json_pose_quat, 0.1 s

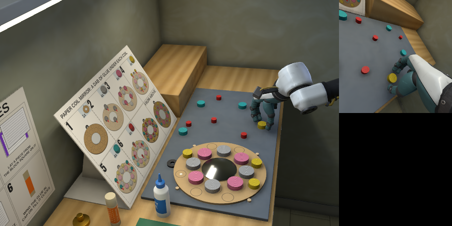R 290 -497 30, 0 0 -100, 45 -89 0, 41, tips 15 18 124, 23 75 125, 7 75 125, -10 40 66, -21 39 59. Base. Camera 465 486 684, 10 -84 -53, -99 -8 -7
{"arm": {"position": [0.290, -0.497, 0.030], "rotation": [0.002, -0.973, -0.230, 0.001], "gripper": 0.041, "thumb": [0.015, 0.018, 0.124], "index": [0.023, 0.075, 0.125], "middle": [0.007, 0.075, 0.125], "ring": [-0.010, 0.040, 0.066], "little": [-0.021, 0.039, 0.059]}, "base": [0.000, 0.000, 0.000]}

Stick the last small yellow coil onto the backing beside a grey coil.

{"arm": {"position": [0.290, -0.497, 0.026], "rotation": [0.001, -0.973, -0.231, 0.001], "thumb": [0.015, 0.019, 0.124]}}
